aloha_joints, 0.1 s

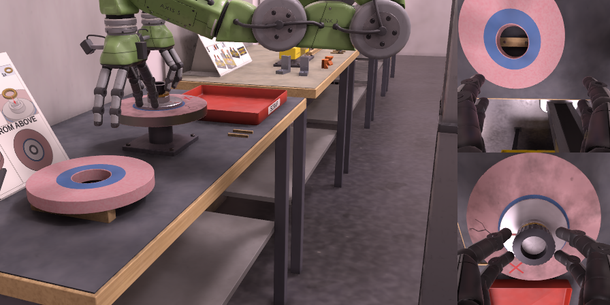R joints -20 48 3 65 112 157 130, 618 0 166, 0 0 -100, 100 3 0, 59, tips 19 -37 147, 18 38 146, -18 38 147, -18 -37 146. L joints 15 -9 91 31 121 147 -164, 511 311 181, 0 0 -100, 0 -100 0, 126, tips 18 74 147, 18 -74 147, -18 -74 147, -18 74 147. Torso joints 768. Base. Camera -55 1180 439, 36 -88 -33, -93 -37 -2
[0.260, -0.155, 1.582, 0.540, 2.104, 2.571, -2.870, 1.00, 0.018, 0.074, 0.147, 0.018, -0.074, 0.147, -0.018, -0.074, 0.147, -0.018, 0.074, 0.147, -0.353, 0.844, 0.059, 1.127, 1.955, 2.739, 2.277, 0.46, 0.019, -0.037, 0.147, 0.018, 0.038, 0.146, -0.018, 0.038, 0.147, -0.018, -0.037, 0.146, 0.768, 0.000, 0.000, 0.000]

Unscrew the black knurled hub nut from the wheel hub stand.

[0.260, -0.155, 1.583, 0.539, 2.104, 2.572, -2.870, 1.00, 0.018, 0.074, 0.147, 0.018, -0.074, 0.147, -0.018, -0.074, 0.147, -0.018, 0.074, 0.147, -0.355, 0.844, 0.062, 1.125, 1.948, 2.747, 2.280, 0.45, 0.019, -0.036, 0.147, 0.018, 0.036, 0.146, -0.018, 0.037, 0.147, -0.018, -0.036, 0.146, 0.768, 0.000, 0.000, 0.000]
